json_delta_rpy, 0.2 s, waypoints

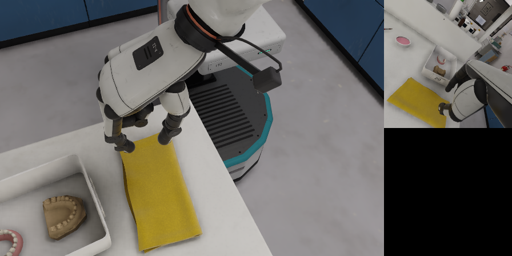R 548 -389 119, 1 -2 -100, -10 -99 2, 20, tips 22 37 177, 22 95 178, 9 62 105, -14 57 94, -30 55 85. Camera 843 -456 600, -50 25 -83, 39 92 4

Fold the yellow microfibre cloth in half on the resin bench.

{"arm": {"position": {"x": -16.8, "y": 23.3, "z": 23.4}, "rotation": {"roll": 0.9, "pitch": 0.5, "yaw": 0.0}, "thumb": {"thumb_x": 0.2, "thumb_y": -0.4, "thumb_z": 0.1}, "index": {"index_x": -0.1, "index_y": -0.5, "index_z": -0.1}, "middle": {"middle_x": -0.1, "middle_y": 0.1, "middle_z": 0.0}, "ring": {"ring_x": -0.1, "ring_y": 0.0, "ring_z": -0.1}, "little": {"little_x": 0.3, "little_y": 0.2, "little_z": -0.9}}}
